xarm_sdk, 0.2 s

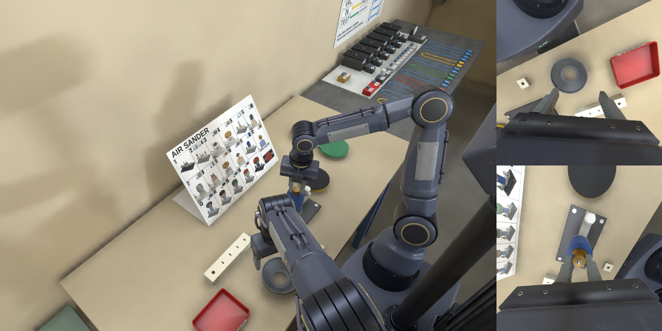R 405 -116 156, 0 -1 -100, -91 -41 1, 24. L 319 132 150, 0 0 -100, 48 88 0, 77. Base. Camera 89 508 969, 44 -54 -72, -77 -63 -1
right.set_servo_cartesian([404.9, -116.1, 155.6, 179.7, -0.2, -65.7])
right.set_gripper_position(186)
left.set_servo_cartesian([319.5, 132.5, 150.1, -179.9, -0.1, 151.4])
left.set_gripper_position(597)
base.move(0.0, 0.0, 0.0)

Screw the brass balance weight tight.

right.set_servo_cartesian([405.9, -116.1, 155.0, 180.1, -0.1, -93.7])
right.set_gripper_position(101)
left.set_servo_cartesian([319.5, 132.5, 150.1, -179.8, -0.1, 151.4])
